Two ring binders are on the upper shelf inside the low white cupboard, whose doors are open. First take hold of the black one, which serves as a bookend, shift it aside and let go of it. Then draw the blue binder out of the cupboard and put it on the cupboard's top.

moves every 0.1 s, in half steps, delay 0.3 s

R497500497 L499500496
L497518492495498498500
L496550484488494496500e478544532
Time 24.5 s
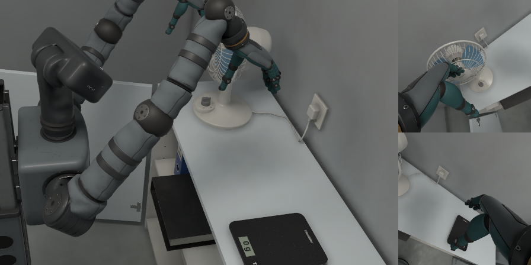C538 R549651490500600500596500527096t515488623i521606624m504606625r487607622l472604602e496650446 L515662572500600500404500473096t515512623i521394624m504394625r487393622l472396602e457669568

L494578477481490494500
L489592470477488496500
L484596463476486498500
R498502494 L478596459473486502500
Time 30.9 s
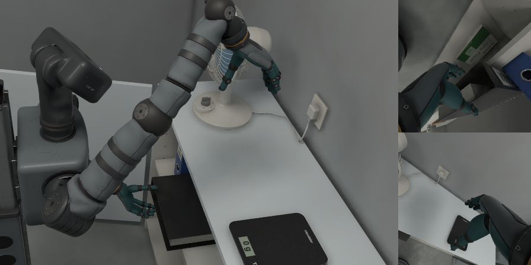C538 R549651490500600500596500527096t515488623i521606624m504606625r487607622l472604602e496650447 L502825557600500501500400500095t515508624i521399625m504398625r488398622l472398604e407756545

L506498500t500496500i500505500m500505500r500505500l501503501
Lt500495500i500505500m500505500r500505500l501504502
Li500500501m500505500r500505500l500502501
Lt500496500i500499500m500505500r500505500l500503502
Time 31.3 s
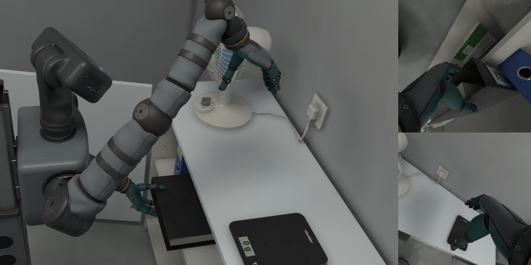C538 R549651490500600500596500527096t515488623i521606624m504606625r487607622l472604602e496650446 L510825560600500501500400500082t515502624i521406625m504405625r488404622l472402606e414756548

Lt500495500m500499500r500501500l500503501
Li500498500m500499500r500499500l500504501
Lt500499500i500498500l500505502
Lt500486500i500508501m500506500r500503500
L499500496t501470497i500518500m500511499r500505500
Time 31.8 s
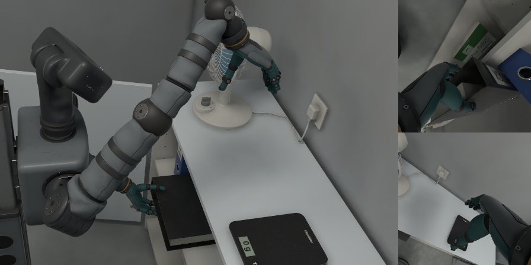C538 R549651490500600500596500527096t515488623i521606624m504606625r487607622l472604602e496650446 L510826560600501501500400500074t515496624i521407625m504407625r488408621l472407608e414756548

L504498482t503457491i499524499m500515498r500506500l500502501
L509498462500502500500i499520499r500507500l500503501
L515498443499504498500t502457491i499521499m500514499
L517498436498504501500l501503501
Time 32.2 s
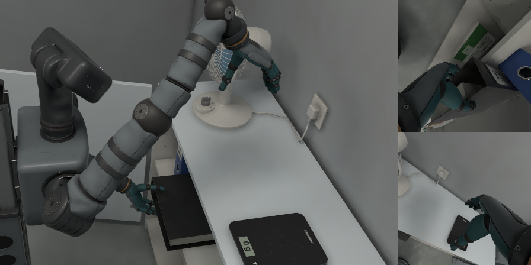C538 R549651490500600500596500527096t515488623i521606624m504606625r487607622l472604602e496650446 L510826560600500501500400500070t515494625i521409626m504408625r488408621l472408608e414756548

L518498429498506501500i499522499l501503501
L518498429498506501500m500515498
L520498427498506501500
L518498429498506501500
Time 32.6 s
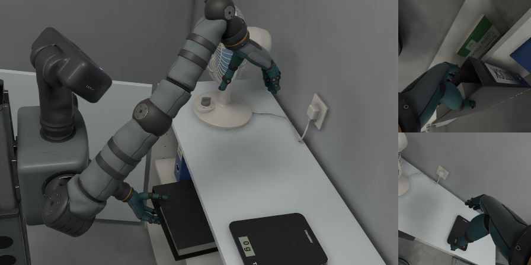C538 R549651490500600500596500527096t515488623i521606624m504606625r487607622l472604602e496650446 L513825547600500499500400499069t516493625i521409626m504409626r487409621l472409609e415758546

L517498436498508501500
L513498444
L512498453498506501500
L509498460
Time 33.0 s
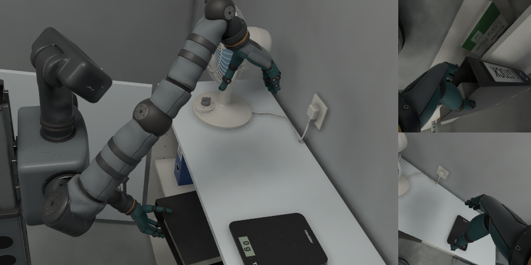C538 R549651490500600500596500527096t515488623i521606624m504606625r487607622l472604602e496650446 L517825532600500496500400499069t516492625i521409625m504409626r487408621l472410609e418761542

L506498476
hold
Lt501459490l502501500
hold
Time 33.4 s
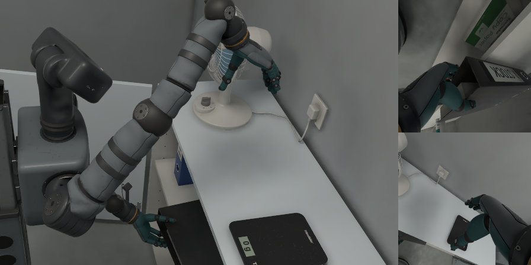C538 R549651490500600500596500527096t515488623i521606624m504606625r487607622l472604602e496650446 L520825523600500494500400499069t516492625i521409625m504409626r487408621l472410609e420763539

Lt500468495i500517500m500512499r501505500l501501500
Lt500489500i500506501m500504500r500502500l499500500
L501498497t500501500i500499500m500499500r500499500l499499500
Lt500501500i500499500m500499500r500499500l500498499
Lt500501500i500498500m500498500r500498500l500497499
Lt500502500i500498500m500498500r500498500l500497499
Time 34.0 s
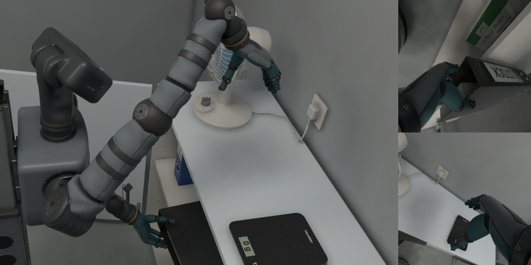C538 R549651490500600500596500527096t515488623i521606624m504606625r487607622l472604602e496650447 L520825522600500493500400500070t516493625i521408625m504408626r487408621l472410609e421763538

Lt500506500i500495500m500495500r500494500
Lt500513500i500492500m500489500r500490500l500491496
L496500500t500516498i500491499m500489499l500491496
L476500494i500494498r500494500l500492496
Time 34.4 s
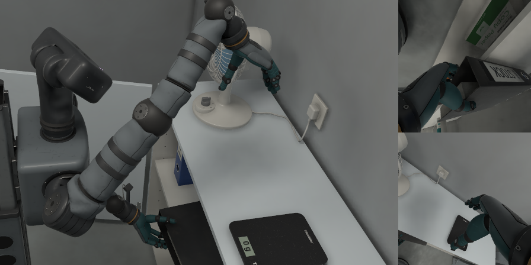C538 R549651490500600500596500527096t515488623i521606624m504606625r487607622l472604602e496650447 L520825522600500493500400500075t516495625i521405625m504405626r487406621l472408608e421763539

L455498487i500496498r500496500l500494497
L429498482503500501500t499502499
L413498485507500502500t499501500i500497499
L414492504518498504500i500498499
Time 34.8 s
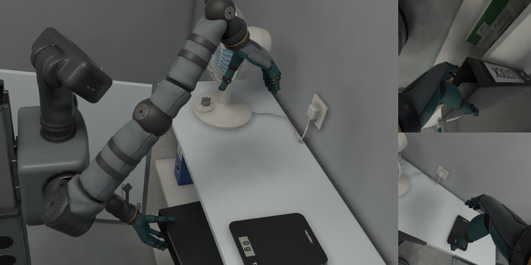C538 R549651490500600500596500527096t515488623i521606624m504606625r487607622l472604602e496650447 L519825522600500492500400500096t516511623i521394624m504394625r487396621l472399604e419763538

L425488523528498507500i500499500e437474485
L446486537534498506500e456478497
L464486546536496506500
L478484551534496506500
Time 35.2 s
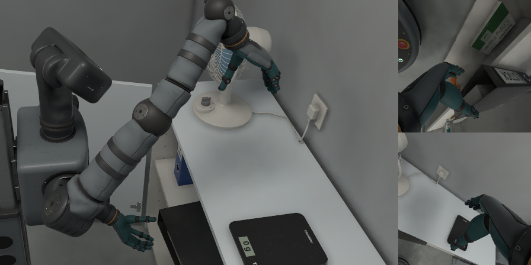C538 R549651490500600500596500527096t515488623i521606624m504606625r487607622l472604602e496650447 L501824520600503493502400493096t515513623i521394624m504393625r487393621l472395602e404759534

L485484552534496506500
L495484555536496504500
L502482557536496504500
L509480559534496506500
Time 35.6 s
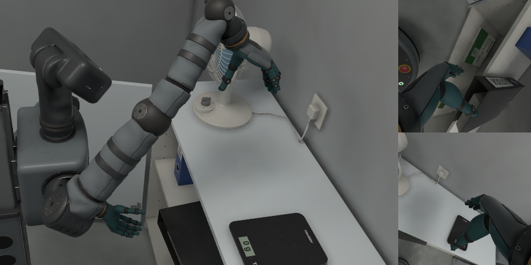C538 R549651490500600500596500527096t515488623i521606624m504606625r487607622l472604602e496650447 L493822530599510496508406468096t515513623i521394624m504393625r487393621l472395602e397755536

L513480559534496506500
L518480560536496506500
L520480561536496506500
L523480562534498505500
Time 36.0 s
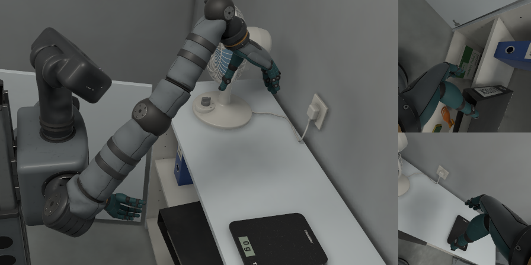C538 R549651490500600500596500527096t515488623i521606624m504606625r487607622l472604602e496650447 L493818543599515502513418444096t515513623i521394624m504393625r487393621l472395602e398754539

L525480561534498505500
L527478562536496506500
L529478560536496506500
L529476560534496505500
